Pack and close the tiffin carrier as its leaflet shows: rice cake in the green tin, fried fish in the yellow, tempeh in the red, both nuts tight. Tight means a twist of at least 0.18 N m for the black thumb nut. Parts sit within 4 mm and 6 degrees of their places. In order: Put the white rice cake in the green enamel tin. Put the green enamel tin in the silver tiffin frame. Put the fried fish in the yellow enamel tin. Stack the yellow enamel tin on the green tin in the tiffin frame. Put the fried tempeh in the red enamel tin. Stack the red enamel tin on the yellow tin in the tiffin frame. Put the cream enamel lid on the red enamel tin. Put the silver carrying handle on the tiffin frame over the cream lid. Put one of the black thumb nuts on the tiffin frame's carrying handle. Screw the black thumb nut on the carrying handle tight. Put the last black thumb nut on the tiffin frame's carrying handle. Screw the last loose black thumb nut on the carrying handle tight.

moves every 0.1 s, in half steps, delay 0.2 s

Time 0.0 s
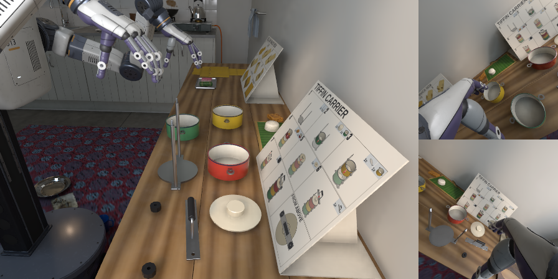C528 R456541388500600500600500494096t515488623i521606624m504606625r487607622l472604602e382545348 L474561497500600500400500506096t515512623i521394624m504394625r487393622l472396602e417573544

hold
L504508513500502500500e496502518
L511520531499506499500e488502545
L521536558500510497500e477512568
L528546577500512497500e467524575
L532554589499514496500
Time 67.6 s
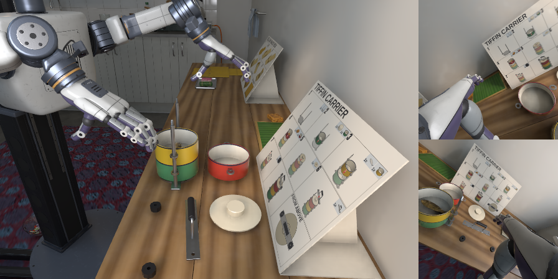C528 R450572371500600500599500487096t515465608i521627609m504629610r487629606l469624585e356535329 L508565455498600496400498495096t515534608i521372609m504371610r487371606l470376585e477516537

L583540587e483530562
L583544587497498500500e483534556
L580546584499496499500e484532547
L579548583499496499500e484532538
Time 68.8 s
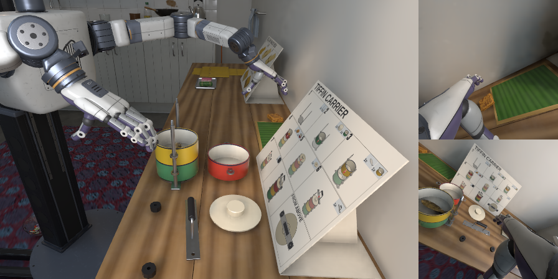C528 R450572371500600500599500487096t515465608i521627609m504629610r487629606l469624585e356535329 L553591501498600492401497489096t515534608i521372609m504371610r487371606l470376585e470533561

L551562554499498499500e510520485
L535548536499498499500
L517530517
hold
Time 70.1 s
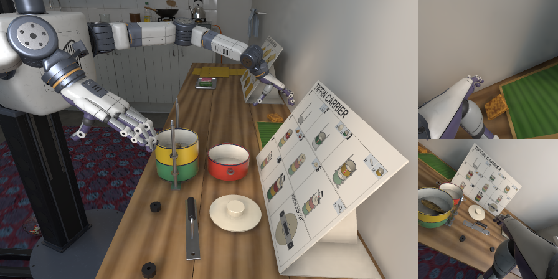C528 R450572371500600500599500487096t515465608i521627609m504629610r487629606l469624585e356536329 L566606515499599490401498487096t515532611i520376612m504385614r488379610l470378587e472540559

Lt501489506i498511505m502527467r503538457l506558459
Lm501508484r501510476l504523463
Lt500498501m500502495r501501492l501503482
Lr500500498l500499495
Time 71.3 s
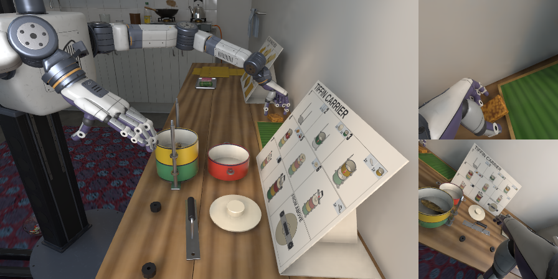C528 R450572371500600500599500487096t515465608i521627609m504629610r487629606l469624585e356536329 L569613515499599490401497487046t515496625i515413625m506456574r490460566l478461559e474544555

Lt500496500i500501500m500500501
Lt500493500i500505500m500500499
Lt500498500i500497500m500500501
Lt500497500i500505500
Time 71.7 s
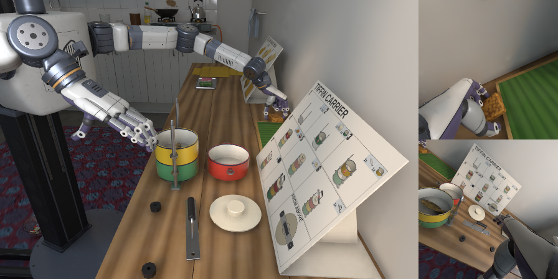C528 R450572371500600500599500487096t515465608i521627609m504629610r487629606l469624585e356536329 L569618515499599490401498487041t515494625i515418625m506456574r490460566l478461559e474546554

Lt500497500i500505500
Lt500497500i500505500
Lt500497500i500505500
Lt500496500i500505500
Lt500496500i500505500
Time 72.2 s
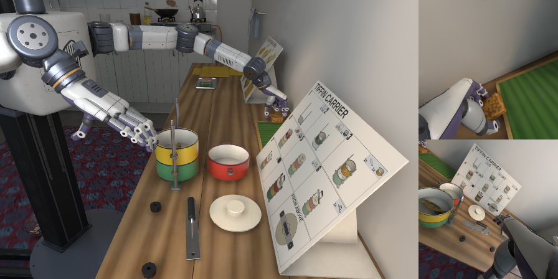C528 R450572371500600500599500487096t515465608i521627609m504629610r487629606l469624585e356536329 L569618515499599490401498487034t515488625i515423626m506456575r490460566l478461559e474546554

Lt500501500i500501500
Lt500496499i500505499m500500499
Lt500495499i500506499m500500497r500500497l501500498
Lt500494499i500506499
Lm500500497r500500497l500500497
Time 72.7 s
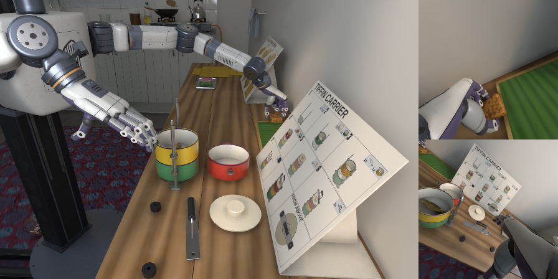C528 R450572371500600500599500487096t515465608i521627609m504629610r487629606l469624585e356536329 L569618515499599490401498487030t515487625i515426626m506456574r490460566l478461559e474546554

Lm500500497r500500497
Lm500500497r500499498l500499498
Li501506499m500500497r500499498
hold
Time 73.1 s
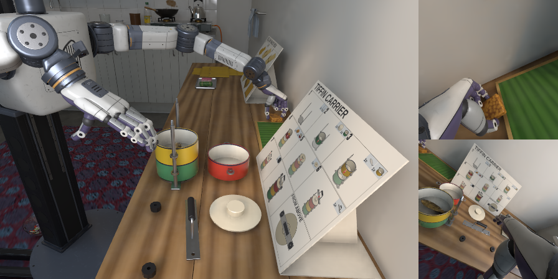C528 R450572371500600500599500487096t515465608i521627609m504629610r487629606l469624585e356536329 L569618515499599490401498487029t515486624i515427625m506456570r490460562l479461556e474546554

hold
L497478497500504500500
L493456487500512500500
L479446462501524499500
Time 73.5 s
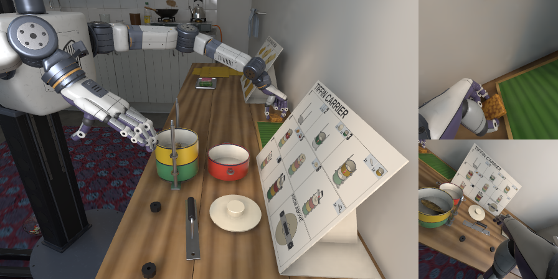C528 R450572371500600500599500487096t515465608i521627609m504629610r487629606l469624585e356536329 L569618515499599490401498487029t515486624i515427625m506456567r490459560l479460555e474546554

L462454436501536499500e493474516
L451464422503542497500
L448470419501544499500
L445476416501544499500
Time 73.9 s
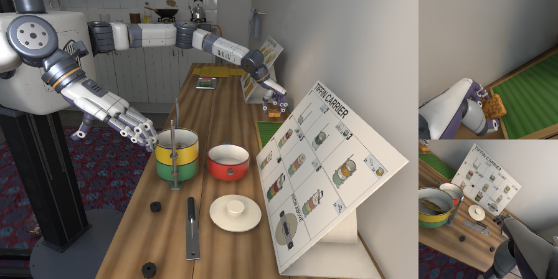C528 R450572371500600500599500487096t515465608i521627609m504629610r487629606l469624585e356536329 L564609507498600491400499504029t515486624i515427625m506456567r490459560l479460555e473542557

L445480416501544499500
L445480413501544499500
Re501500501 L448482413501544499500e507490487
L448480413501544499500
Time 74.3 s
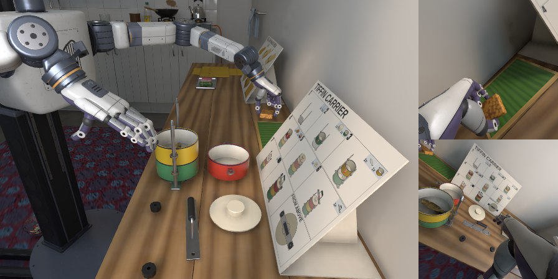C528 R450572371500600500599500487096t515465608i521627609m504629610r487629606l469624585e356535329 L554604491498600493405500532029t515486624i515427625m506456567r490459560l479460555e472540558

L448482413500544497500
L445482413500544497500
L447486415500544497500
L447488415500544497500e514496469
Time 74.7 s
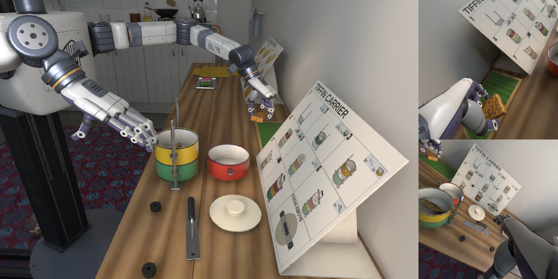C528 R450572371500600500599500487096t515465608i521627609m504629610r487629606l469624585e356535329 L544601475498600495418501558029t515486624i515427625m506456567r490459560l479460555e473539556

L447490415500544497500
L447492415500542497500
L447492412499544499500
L447494412499544499500
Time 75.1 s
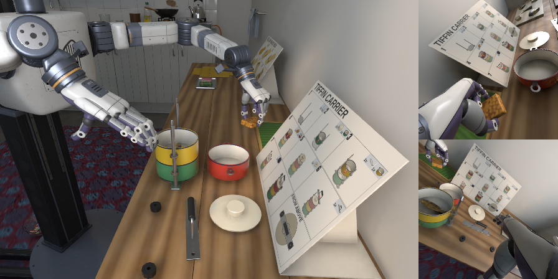C528 R450572371500600500599500487096t515465608i521627609m504629610r487629606l469624585e356535329 L534599459499600496438502579029t515486624i515427625m506456567r490459560l479460555e476539550

L448496411499544499500e519506445
L448498413500544497500
L448502413500544497500
L448506416497542497500
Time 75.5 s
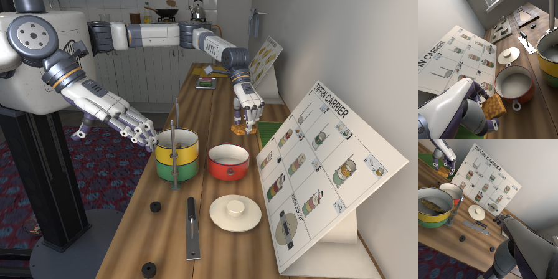C528 R450572371500600500599500487096t515465608i521627609m504629610r487629606l469624585e356535329 L524597442499600496463503593029t515486624i515427625m506456567r490459560l479460555e479540541

L453506418497540497500
L462514433499536499500
L472518449499528499500e505516453
L483516474497516500500
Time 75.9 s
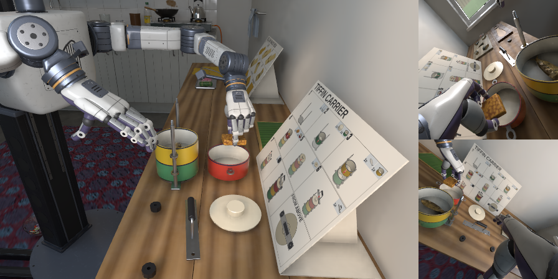C528 R450572371500600500599500487096t515465608i521627609m504629610r487629606l469624585e355535329 L514598427500600496490504599029t515486624i515427625m506456567r490459560l479460555e482544530

hold
L500500500500502500500
L500500500
hold
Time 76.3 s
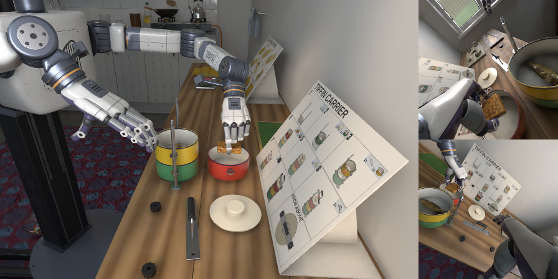C528 R450572371500600500599500487096t515465608i521627609m504629610r487629606l469624585e355535329 L511601422499600494500506600029t515486624i515427625m506456567r490459560l479460555e482546523

hold
hold
hold
L500522503500498500500
L500544503
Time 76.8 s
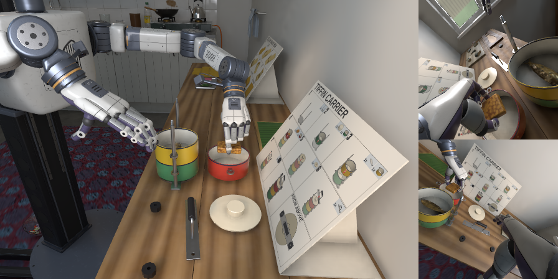C528 R450572371500600500599500487096t515465608i521627609m504629610r487629606l469624585e355535329 L511601422499600495501505600029t515486624i515427625m506456567r490459560l479460555e482546523

L499564501500498500500
L499566499
L497556500
L501540501
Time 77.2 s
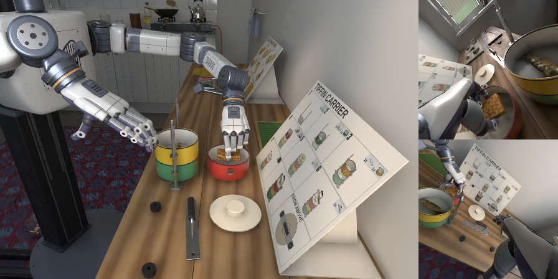C528 R450572371500600500599500487096t515465608i521627609m504629610r487629606l469624585e355535329 L511608422499600495500505600029t515486624i515427625m506456567r490459560l479460555e482549523

L501520501t501494500l500500499
L500510500e501498499
hold
L500500500
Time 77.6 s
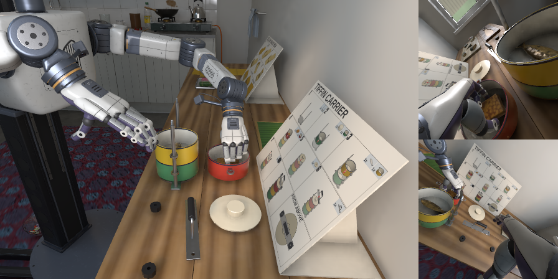C528 R450572371500600500599500487096t515465608i521627609m504629610r487629606l469624585e355535329 L511616422499600495499505600029t515486624i515427625m506456567r490459560l479459555e481554522

hold
hold
Lt500496500i500504500
Lt500499500i500501500
Lt500501500i500499500
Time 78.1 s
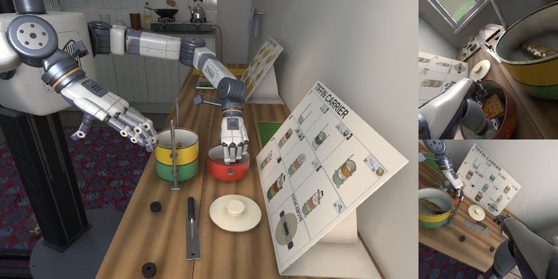C528 R450572371500600500599500487096t515465608i521627609m504629610r487629606l469624585e356535329 L511616422500600495499505600029t515486624i515427625m506456567r490459560l478460554e482553522

Lt500503500i500497500
Lt500505500i500495500
Lt500505500i500492500m500500503r500500502l500500502
Lt500501500m500500505r500502503
